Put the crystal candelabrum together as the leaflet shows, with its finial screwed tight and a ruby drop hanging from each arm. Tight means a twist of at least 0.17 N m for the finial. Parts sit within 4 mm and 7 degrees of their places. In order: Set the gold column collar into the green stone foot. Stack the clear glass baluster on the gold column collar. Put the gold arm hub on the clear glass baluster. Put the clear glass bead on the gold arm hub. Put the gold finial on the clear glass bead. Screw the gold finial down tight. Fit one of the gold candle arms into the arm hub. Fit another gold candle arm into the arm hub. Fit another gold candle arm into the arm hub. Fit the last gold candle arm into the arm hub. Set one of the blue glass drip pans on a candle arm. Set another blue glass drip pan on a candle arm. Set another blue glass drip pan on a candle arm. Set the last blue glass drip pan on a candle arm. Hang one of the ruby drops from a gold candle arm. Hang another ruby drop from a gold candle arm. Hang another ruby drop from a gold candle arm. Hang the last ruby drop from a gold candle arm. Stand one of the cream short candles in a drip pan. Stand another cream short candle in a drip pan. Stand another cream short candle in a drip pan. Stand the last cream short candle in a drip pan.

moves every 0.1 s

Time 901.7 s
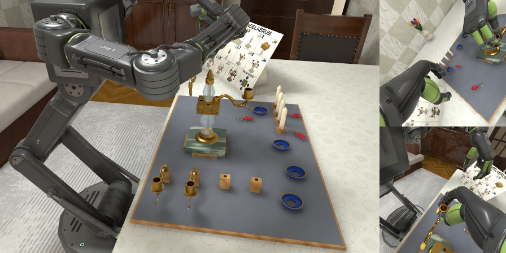C533 R505591479456590502496495600014t514536624i523563624m506567624r490543556l478542551e482567396 L521581529499600499416499555047t515484624i524423626m506422625r490460566l479461560e467534611

hold
hold
Lt500499500i500499500
Lt516494501i501490500m500496501r500500501
Lt541472493i502469495m500479503r500500517l500501504
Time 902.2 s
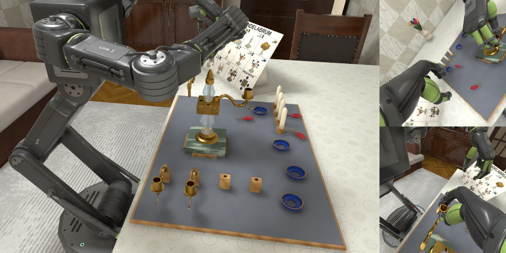C533 R504591479457590503496495600014t514536624i523563624m506567624r490543556l478542551e482567396 L520581528499600499416500555047t519483625i524420626m506421625r490460566l479461560e467534611

Lt551451477i503447481m500456498r496473548l496492529
Lt534436461i502453477m499442484r492421545l487458544
Lt496437455i500472482m498455480r493403512l477425523
Lt484460472i500490491r497428482l485428494
Rt503526488 Lt490486489i500494494m499490491r501479488l496465486
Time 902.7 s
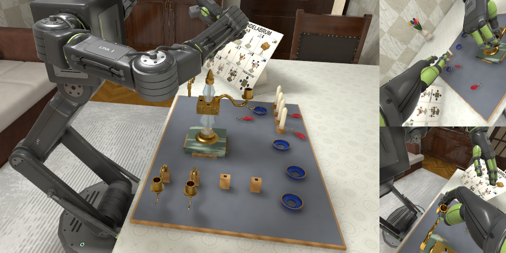C533 R504591479457590503496495600014t514536624i523563624m506567624r490543556l478542551e482567396 L520581528499600499416500555027t561400577i526361602m504354609r482365607l459391597e467534611

Lt498501502i497507507m500501501r501498498l501489491
Lt499514510i491537524m499537518r501525514l501504503
Lt490527513i491570527m500586506r503567510l506539514
Lt478539507i496577513m502592468r506589475l515573496
Lt468543497i499549501m503557450r506565452l515567466
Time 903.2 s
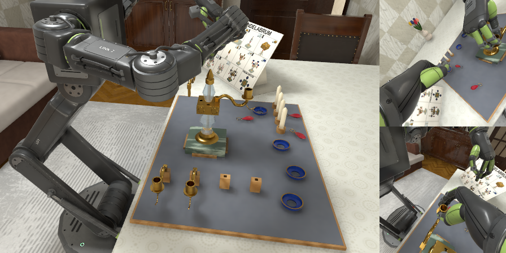C533 R504591479457590503496495600014t515536624i523563624m506567624r490543556l478542551e482567396 L520581528499600499416500555000t546424589i517427629m504439610r487436611l473427602e467534611

Lt476530492r503525456l503534460
Lt487516495l505507477
Lt495504496i500503499m500501496r500500493l504500494
Lt498502498i500506498l502500496
R500500500 L498503498500499500500
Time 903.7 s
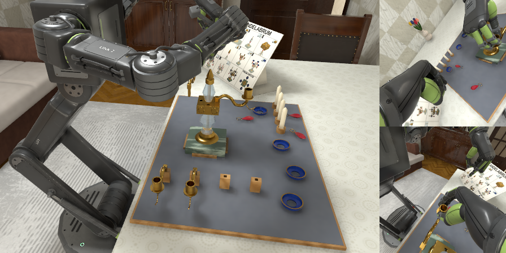C533 R504591479457590503496495600014t515536624i523563624m506567624r490543556l478542551e482567396 L520581528499600499416500555000t522455581i517450625m506456574r490460567l478462562e467534611

R502500501 L497505497500498501500t499501499
R504500503 L496510495501496501500
R507501505499499500500 L496515493501494501500
R509501506 L496519491501493502500
R510500506499499500500 L495521489501492502500
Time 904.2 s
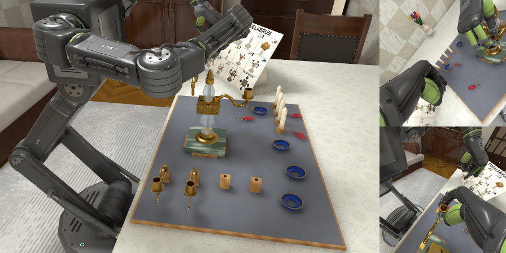C533 R508591481456590501495496600014t515536624i523563624m506567624r490543556l478542551e485566400 L519587526497600500412497548000t521456580i517452624m506457574r490460566l478461560e471532608

R511499505 L494521488501491502500
R511500505500499500500 L494521488501491502500
R511500505500499500500 L494521489501491502500e518499486
R512501504499499500500 L494521489501491501500
R513501504 L493521488501492501500
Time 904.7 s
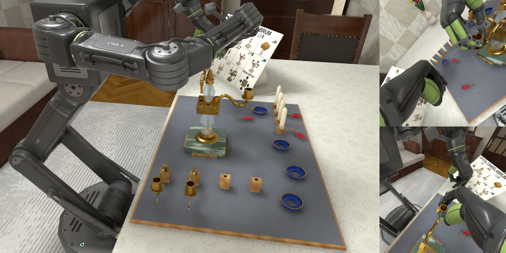C533 R515591484456590500493497600014t515536624i523563624m506567624r490543556l478542551e488565407 L516598520493600501406493532000t521456580i517452624m506457574r490460566l478461560e481530600

R512502503499499500500 L491520486500493501500
R510502502 L491517484500493500500
R508502502 L490515484500494500500
R505502501 L489513483500495499500
R503501500 L488512483500495499500
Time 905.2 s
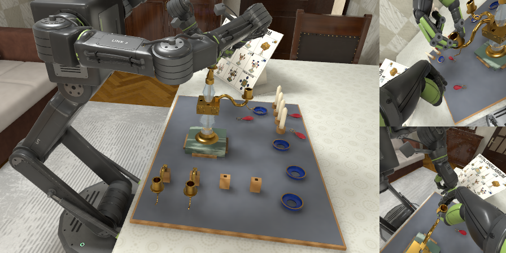C533 R520592485456590499492498600014t515536624i523563624m506567624r490543556l478542551e491565413 L512606512492600500402492520000t521456580i517452624m506457574r490460566l478461560e491530588

L487511482500495499500
L487511481500496498500e513494471
L488511481500496498500
L489511481500496498500
R499500500 L491508480499498496500
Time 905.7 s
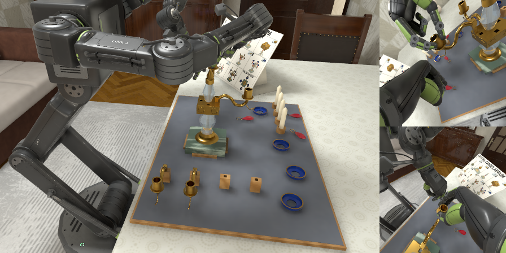C533 R521592485456590499492498600014t515536624i523563624m506567624r490543556l478542551e491565414 L506612503495600499401495512000t521456580i517452624m506457574r490460566l478461560e499530571

Rt504526488i498491497 L492505479499499495500
L493502479499500493500
L495500479499501492500
L496497478499503491500e501492471
L496496479499503490500
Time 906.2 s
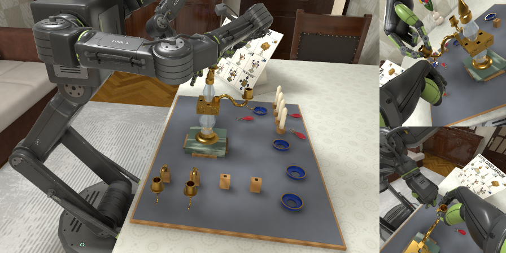C533 R521592485456590499492498600014t516536624i523563624m506567624r490543556l478542551e491565414 L503612491508600497401508514000t521456580i517452624m506457574r490460566l478461560e503530553

L496496481499503490500
L497497483498503492500
L498498488499502495500
L498499493500501497500
hold
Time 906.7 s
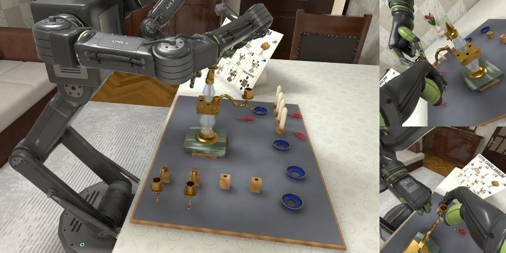C533 R521592485456590499492498600014t516536624i523563624m506567624r490543556l478542551e491565414 L503610483520598495404521517000t521456580i517452624m506457574r490460566l478461560e503529542

hold
hold
R499500500499499500500t502526488i499490497
hold
R499500500500500500500
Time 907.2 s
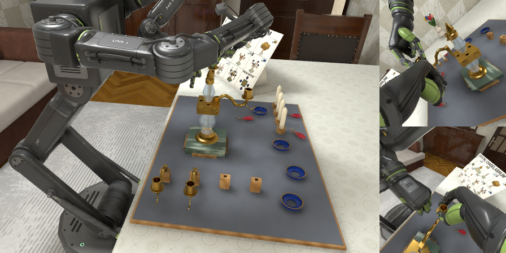C533 R521592485456590498491498600014t516536624i523563624m506567624r490543556l478542551e491565414 L503610483521598495404521517000t521456580i517452624m506457574r490460566l478461560e503529542

L500501501
R498501500 L500501501500500499500
L499501500
hold
hold
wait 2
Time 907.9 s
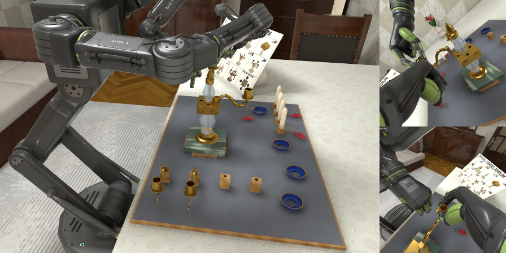C533 R521592485456590498492498600014t516536624i523563624m506567624r490543556l478542551e491565414 L503610483521598495404522517000t521456580i517452624m506457574r490460566l478461560e503529542

R498501499t501526489
R498501498501500500500
R498502497
R498502497501499499500
R498502497501499499500
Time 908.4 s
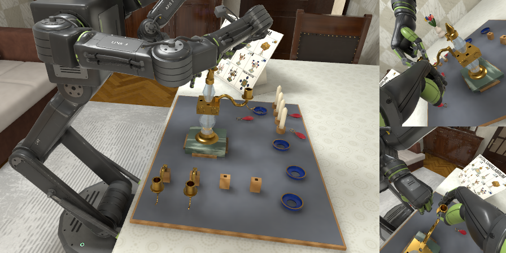C533 R520592484456590499491496600014t515536624i523563624m506567624r490543556l478542551e490566413 L503610483521598495404522518000t521456580i517452624m506457574r490460566l478461560e503529542

R498502497
R497503497501500499500
R497502498e499495496
R498502497501500500500
R499502497501499500500
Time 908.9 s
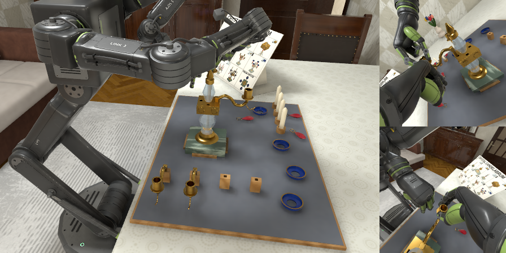C533 R520593482457590501491495599014t515536624i523563624m506567624r490543556l478542551e489566410 L503610483521598495404522518000t521456580i517452624m506457574r490460566l478461560e503530542

hold
R498502499
hold
R499501499
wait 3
R498502499
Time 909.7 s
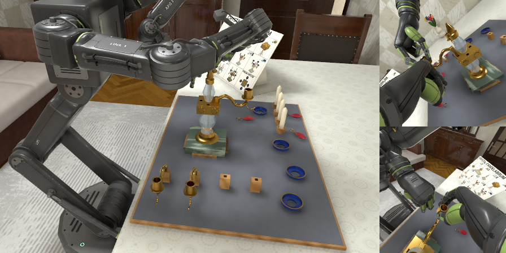C533 R520594482457590501490494599014t515537624i523563624m506568625r490543556l478542551e489566410 L503610483521598495404522517000t521456580i517452624m506457574r490460566l478461560e503529542

R498502500499500500500
R499503500498500500500
R499502500497500500500
R499502501497500500500
R499503501497500499500
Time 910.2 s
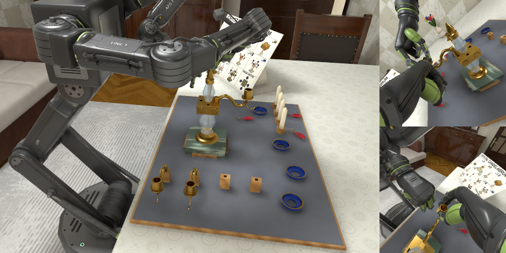C533 R520595483457590497490498599014t515537624i523563624m506568625r490543556l478542551e490566411 L503610483521598495404522517000t521456580i517452624m506457574r490460566l478461560e503529542

R499503501497501499500
R499502501498500500500
R499502501498500500500
hold
R499501501499500500500
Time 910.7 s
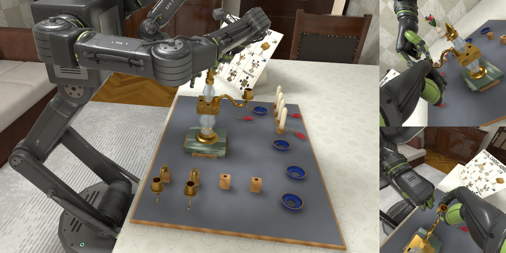C533 R520596483457590494490502600014t515537624i523563624m506568625r490543556l478542551e490565412 L503610483521598495404522518000t521456580i517452624m506457574r490460566l478461560e503529542

hold
hold
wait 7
R499502500
hold
R499503500
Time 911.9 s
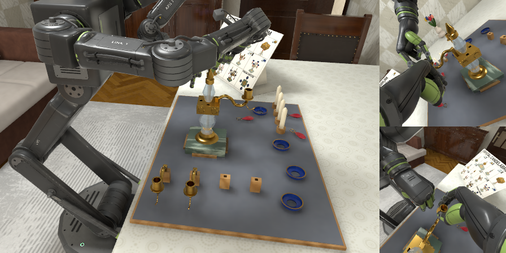C533 R520596483457590494490502600014t515537624i523563624m506568625r490543556l478542551e490565412 L503610483521598495404522517000t521456580i517452624m506457574r490460566l478461560e503529542

R499503500
R499503500
R499503500
R499503500
R499503500
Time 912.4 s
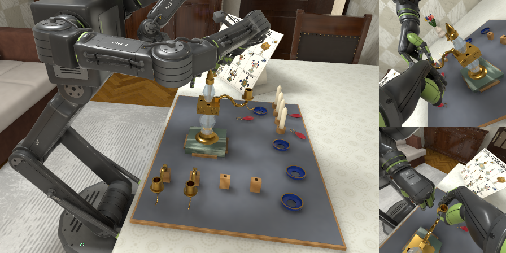C533 R520597483457590494490502600014t515537624i523563624m506568625r490543556l478542551e490566412 L503610483521598495404522517000t521456580i517452624m506457574r490460566l478461560e503529542

R499503500
hold
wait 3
R498502499
R498503499501500500500
hold
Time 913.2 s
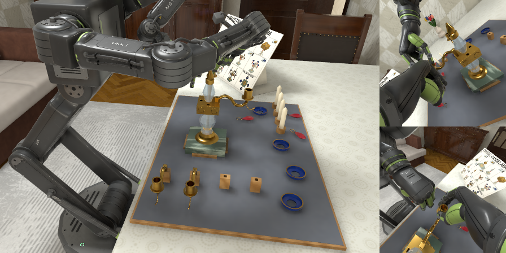C533 R520598483457590494490501600014t515537624i523563624m506568625r490543556l478542551e490567412 L503610483521598495404522517000t521456580i517452624m506457574r490460566l478461560e503529542

R499503499501500499500
hold
R499504498501500500500
hold
Rt502524489m500483493
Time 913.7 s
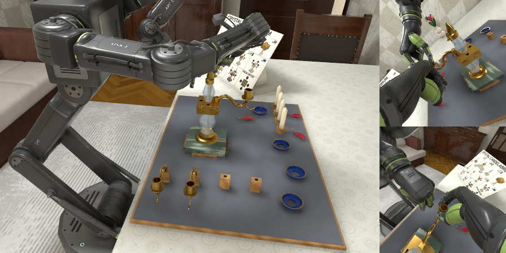C533 R520598483457590496490500600014t515537624i523564624m506568625r490543556l478542551e490568412 L503610483521598495404522517000t521456580i517452624m506457574r490460566l478461560e503529542

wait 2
Rt500512495i499494498m499491497
R499501499t499500500i500499500m499500500
Rt500498500i500502500m500502500
Rt500496500i500504500m500504500
Rt500485500i500511500m500510500r500498502l500499502
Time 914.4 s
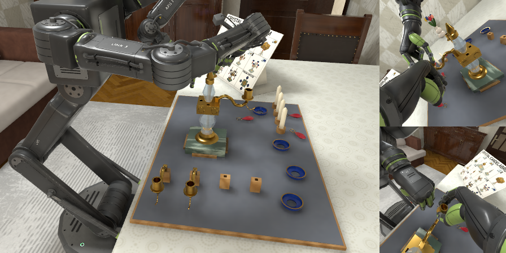C533 R520598483457590496490500600022t516533624i523568625m506572625r490543556l478542551e490567412 L503610483521598495404522517000t521456580i517452624m506457574r490460566l478461560e503529542

Rt500484500i500512500m500511500r500497504l500499503
Rt500489501i500506501m500507501r500498506l501497504
Rt500493501i500502501l501499505
R499499500m500497500
R500498500r500500502l500500503
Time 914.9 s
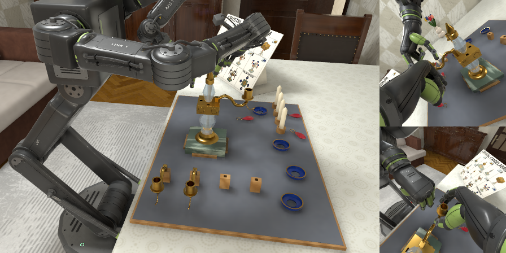C533 R520598483457590496490500600046t515517625i523577626m506579625r490540563l479540557e490567411 L503610483521598495404522517000t521456580i517452624m506457574r490460566l478461560e503529542

R501498500r500500502
R501498501r500500502l500500502
R503491500500500499500r500500502
R505483500500500497500r500500502
R505480499500501495500
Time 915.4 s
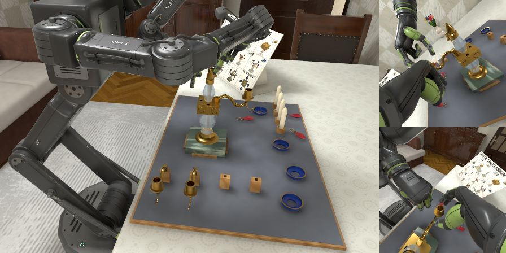C533 R522593483460591496491500600046t515517625i523577626m506578625r490540566l479539560e490565413 L503610483521598495404522517000t521456580i517452624m506457574r490460566l478461560e503529542

R504482498500502492500e498481494
R502486497500503489500
R500489496500503486500
R498492495500504485500
R497491496500504485500
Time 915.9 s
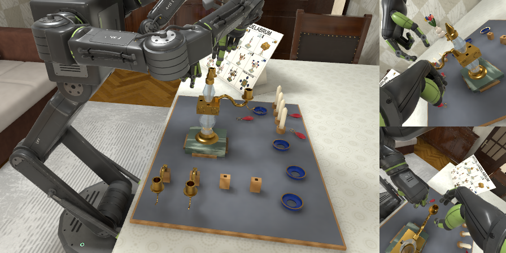C533 R524586480482598498497502600046t515517625i523577626m506578625r490540566l479539560e488559405 L503610483521598495404522517000t521456580i517452624m506457574r490460566l478461560e504529541

R497492496500504485500 L499501501
R497493496500504485500
R497493496500503485500
R498493496500503486500e490488486
R498496497500502491500
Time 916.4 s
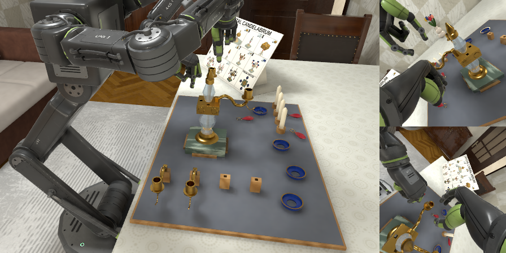C533 R525582478508600498504502600046t515517625i523577626m506578625r490540566l479539560e482555396 L503610483521598495404522517000t521456580i517452624m506457574r490460566l478461560e504529542

hold
hold
hold
hold
hold
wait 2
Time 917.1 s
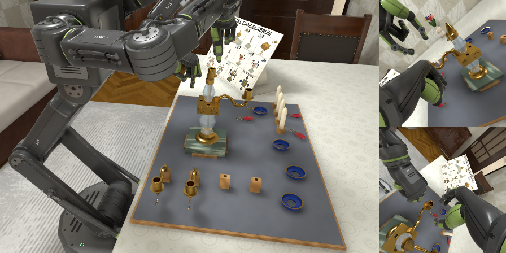C533 R524582478509600498504502600046t515517625i523577626m506578625r490540566l479539560e481554395 L503610483521598495404522517000t521456580i517452624m506457574r490460566l478461560e503529542

R499502501
hold
hold
hold
R498497498500502494500
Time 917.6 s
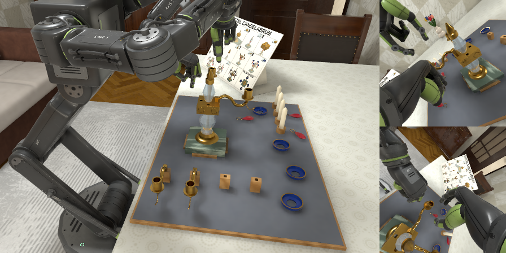C533 R525582478510599498504502600046t515517625i523577626m506578625r490540566l479539560e481554395 L503610483521598495404522518000t521456580i517452624m506457574r490460566l478461560e503529542

R497494495500504488500
R496493492500505487500
R496494489500506490500
R496495483500509494500
R496495477500512498500
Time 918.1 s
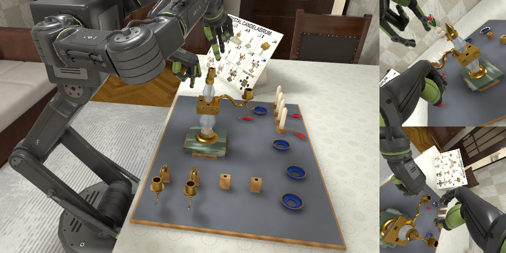C533 R524578471527596495517501598046t515517625i523577626m506578625r490540566l479539560e475552386 L503610483521598495404522518000t521456580i517452624m506457574r490460566l478461560e503529542

R495495473500513501500
R494495470501514503500
R494497468501514504500e479494481
R494499468501514504500
R493501468501513504500
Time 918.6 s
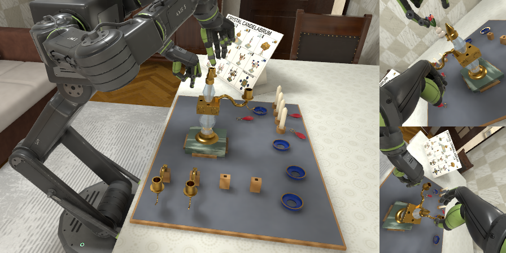C533 R521576453519598491542500591046t515517625i523577626m506578625r490540566l479539560e464551376 L503610483521598495404522518000t521456580i517452624m506457574r490460566l478461560e503529542

R492504468502512504500
R493507468502511503500
R493509468502510503500
R493510468502510503500
R492510468502510503500
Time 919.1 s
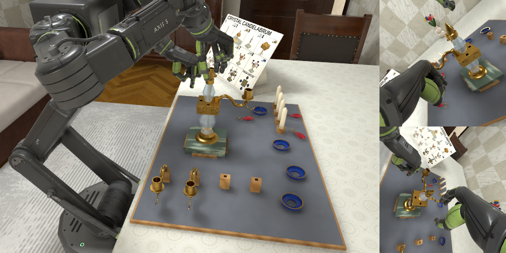C533 R517580435512599492560499580046t515517625i523577626m506578625r490540566l479539560e450555367 L503610483521598495404522518000t521456580i517452624m506457574r490460566l478461560e503529542

R492510467501510503500e473502488 L499500500
R492511466501510503500 L500498499499501500500
R491511468502509503500 L501494496499503499500
R491513469502509503500 L503491493500504498500
R492516470501508502500 L503490492500504498500e494487501
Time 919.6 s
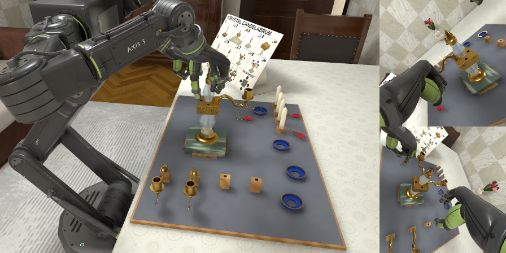C533 R512586417505600494573500569046t515517625i523577626m506578625r490540566l479539560e434558361 L504607480523597494405523522000t521456580i517452624m506457574r490460566l478461560e503528543

R492519472501506502500 L503490491499504498500
R492522474501505502500 L503489490499505497500
R492524475501505501500 L503489490499505497500
R492523475501505501500 L504489491499505498500
R492522476501504501500 L505490491499505498500
